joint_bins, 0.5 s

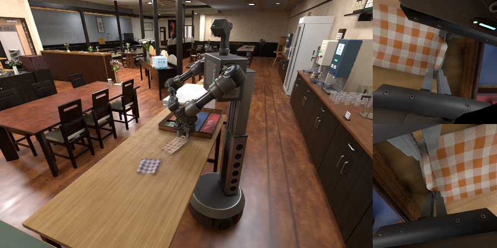R joints 57 21 -113 100 -55 -37 26, 341 -139 13, 4 4 -100, 68 73 6, 7. L joints 50 -8 -111 88 -66 -49 141, 274 -72 26, 15 -12 -98, -66 -75 0, 11. Torso joints 921. Base. Camera 533 1261 841, -16 -88 -45, -98 18 0

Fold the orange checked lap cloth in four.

128 127 128 127 128 128 127 8 128 128 128 128 128 128 128 14 128 128 128 128
